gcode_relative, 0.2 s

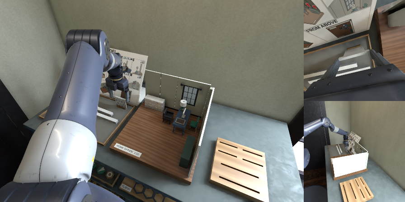R 645 268 90, 0 0 -100, -5 -100 0, 94. Base. Camera 62 -156 660, 71 28 -65, 37 -93 1

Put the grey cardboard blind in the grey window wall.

G91 G1 X0.1 Y0.4 Z5.5 A0.0 B0.0 C0.0 S90.8
